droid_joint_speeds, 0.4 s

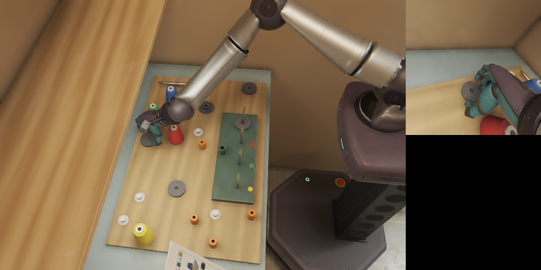R joints 23 75 40 76 66 -36 -55, 731 5 828, 19 24 -95, 77 -64 -1, 38, tips 15 11 114, 15 83 115, 6 43 74, -10 40 66, -21 39 60. Torso joints 745. Base. Camera 420 578 1758, 11 -54 -83, -99 -13 -5

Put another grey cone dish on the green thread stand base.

[-0.04, 0.11, -0.05, -0.08, -0.11, 0.02, 0.09, 0.62, 0.001, 0.004, -0.006, 0.001, -0.007, -0.009, 0.000, 0.000, 0.000, 0.000, 0.000, 0.000, 0.000, 0.000, 0.000, 0.000, 0.000, 0.000, 0.000]
